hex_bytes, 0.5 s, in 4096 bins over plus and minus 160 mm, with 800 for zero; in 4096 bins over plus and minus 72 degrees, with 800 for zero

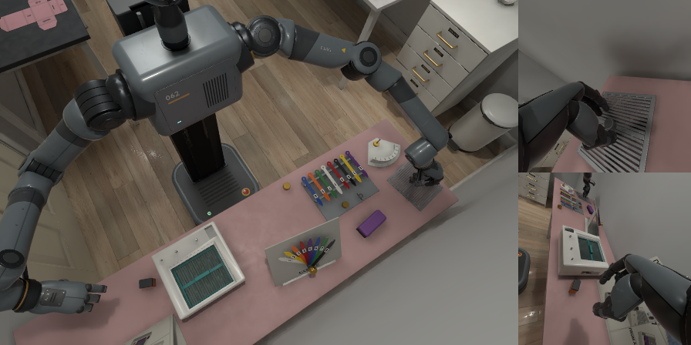R -407 820 4, 0 100 0, 99 0 -13, 23, tips 17 19 124, 26 73 125, 6 44 75, -13 40 67. L 630 1009 386, 0 100 0, -100 0 3, 40, tips 17 -19 123, 26 -74 125, 6 -75 124, -13 -40 67. Base. Camera 1043, 3 92 38, 100 -3 0

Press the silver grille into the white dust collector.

800800800800800800C2E8008008008008008008008008008008008007F180887C800800800959800800800800800800800800800800800800800800800
